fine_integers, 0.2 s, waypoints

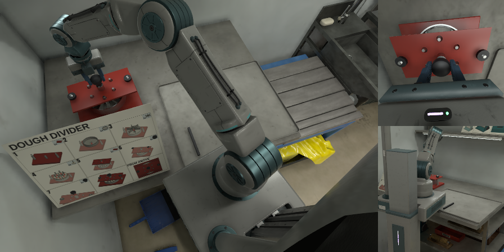R 639 262 150, 0 0 -100, -11 -99 0, 40. Base. Camera 18 224 809, 36 -24 -90, -51 -86 2
63863,26249,14971,-31332,1799,25,4033,0,0,0

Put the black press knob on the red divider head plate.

63765,26353,15554,-31325,1796,41,3053,-1,-1,-5
